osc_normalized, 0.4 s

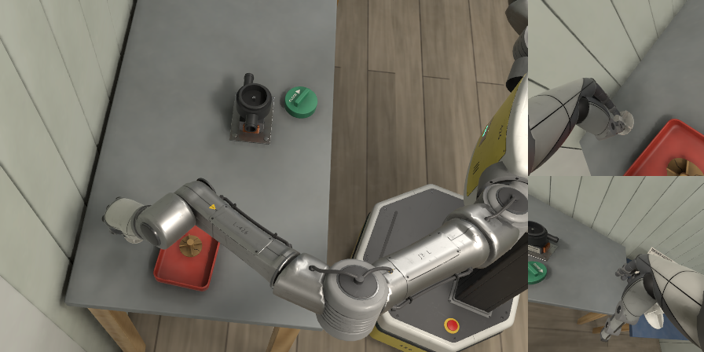R 533 -224 235, 0 0 -100, 100 0 0, 104, tips 9 -10 133, 25 112 135, 7 113 135, -11 113 131. L 766 494 73, 0 1 -100, -99 12 0, 1, tips 17 -39 134, 17 -65 135, 7 -47 72, -11 -44 63. Base. Camera 404 839 1245, 12 -44 -89, -92 -39 6

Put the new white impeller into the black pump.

[0.000, -0.002, 0.000, 0.000, 0.000, 0.000, -1.00, 0.000, 0.000, 0.000, 0.000, 0.000, 0.000, 0.000, 0.000, 0.000, 0.000, 0.000, 0.000, -0.172, -0.685, 0.130, -0.001, -0.002, -0.059, 1.00, 0.000, 0.000, 0.000, 0.000, 0.000, 0.000, 0.000, -0.001, -0.014, 0.000, -0.005, -0.015, 0.000, 0.000, 0.000]
